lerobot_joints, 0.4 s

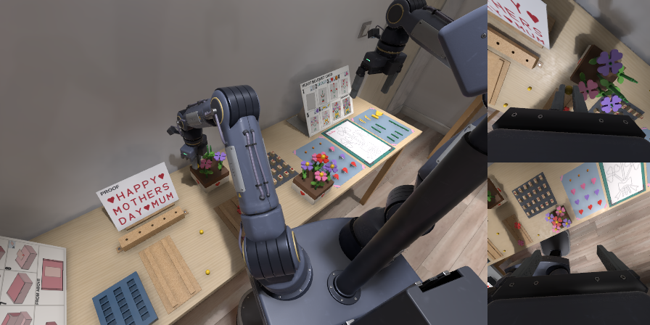R joints -36 7 -26 76 -17 100 8, 402 -252 522, 0 0 -100, 0 -100 0, 110. L joints -14 47 -39 81 10 54 29, 542 305 193, 0 0 -100, 74 -67 0, 15. Torso joints 595. Base. Camera -150 361 924, 65 -24 -73, -30 -95 4
{"right_j1.pos": -36.1, "right_j2.pos": 7.4, "right_j3.pos": -25.9, "right_j4.pos": 76.2, "right_j5.pos": -16.9, "right_j6.pos": 100.4, "right_j7.pos": 7.7, "right_grip.pos": 100, "left_j1.pos": -13.9, "left_j2.pos": 47.2, "left_j3.pos": -38.6, "left_j4.pos": 81.5, "left_j5.pos": 9.6, "left_j6.pos": 53.5, "left_j7.pos": 29.1, "left_grip.pos": 13, "t1.pos": 594.7, "forward.pos": 0.0, "left.pos": 0.0, "turn_left.pos": 0.0}

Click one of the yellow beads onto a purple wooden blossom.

{"right_j1.pos": -36.1, "right_j2.pos": 7.3, "right_j3.pos": -25.9, "right_j4.pos": 76.2, "right_j5.pos": -16.9, "right_j6.pos": 100.4, "right_j7.pos": 7.7, "right_grip.pos": 100, "left_j1.pos": -19.8, "left_j2.pos": 53.2, "left_j3.pos": -35.5, "left_j4.pos": 70.6, "left_j5.pos": 8.6, "left_j6.pos": 60.9, "left_j7.pos": 32.9, "left_grip.pos": 0, "t1.pos": 594.7, "forward.pos": 0.0, "left.pos": 0.0, "turn_left.pos": 0.0}
